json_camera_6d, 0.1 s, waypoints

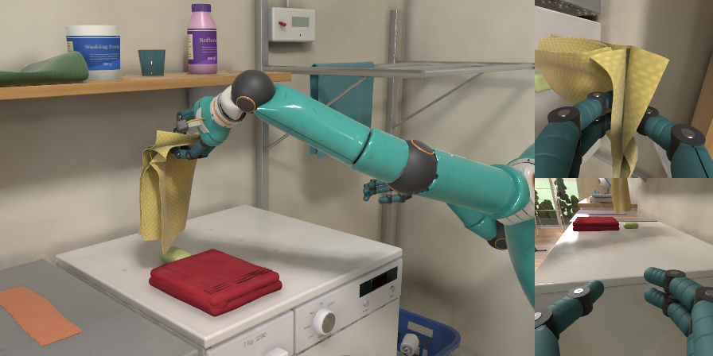R 290 51 1520, -82 29 -49, -56 -26 79, 39, tips 0 -28 145, 12 28 146, -12 28 147. L -169 -67 1102, -62 32 71, -35 -93 12, 0, tips 0 10 147, 12 -7 148, -12 -8 148. Camera 1317, 0 -97 -23
{"right": {"position": [0.290, 0.051, 1.520], "rotation": [-0.103, -0.919, -0.381, -0.561, -0.263, 0.785], "gripper": 0.039, "thumb": [0.000, -0.028, 0.145], "index": [0.012, 0.028, 0.146], "middle": [-0.012, 0.028, 0.147]}, "left": {"position": [-0.169, -0.067, 1.102], "rotation": [-0.702, 0.178, -0.690, -0.349, -0.930, 0.116], "gripper": 0.000, "thumb": [0.000, 0.010, 0.147], "index": [0.012, -0.007, 0.148], "middle": [-0.012, -0.008, 0.148]}}

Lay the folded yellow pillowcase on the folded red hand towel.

{"right": {"position": [0.290, 0.051, 1.521], "rotation": [-0.106, -0.918, -0.382, -0.561, -0.262, 0.785], "gripper": 0.039, "thumb": [0.000, -0.029, 0.145], "index": [0.012, 0.027, 0.146], "middle": [-0.012, 0.027, 0.146]}, "left": {"position": [-0.164, -0.053, 1.105], "rotation": [-0.705, 0.183, -0.685, -0.353, -0.929, 0.115], "gripper": 0.000, "thumb": [0.000, -0.008, 0.138], "index": [0.012, 0.007, 0.141], "middle": [-0.012, 0.005, 0.141]}}
